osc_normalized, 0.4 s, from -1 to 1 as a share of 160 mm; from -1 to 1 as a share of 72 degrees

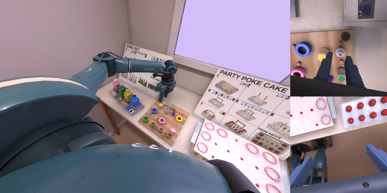R 301 -361 293, 0 0 -100, 0 -100 0, 110. L 510 222 77, -1 0 -100, 96 -29 -1, 26. Base. Head 38 46. Camera 93 49 533, 55 43 -72, 62 -79 0

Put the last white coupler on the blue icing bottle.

[0.000, 0.000, 0.000, 0.000, 0.000, 0.000, -1.00, 0.022, -0.038, -0.058, -0.001, 0.001, 0.017, 0.52, 0.000, 0.000, 0.000, 0.000, 0.000]
